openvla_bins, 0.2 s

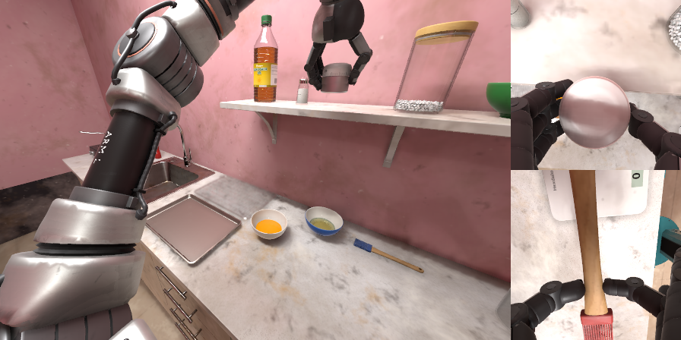R 437 297 207, 2 90 44, -61 36 -71, 16, tips 0 -19 129, 23 87 141, 0 14 130, -23 78 145. L 191 -218 432, 31 60 74, 80 26 -55, 56, tips 0 36 145, 23 -31 147, 0 -38 147, -23 -32 147. Base. Head 37 25. Camera 636, 0 -90 -43

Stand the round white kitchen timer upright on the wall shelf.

128 128 128 128 128 128 2 128 128 128 128 128 128 128 128 128 128 128 128 149 120 155 128 128 128 83 128 128 128 128 128 128 128 128 128 128 128 128 128 128 128 128 128
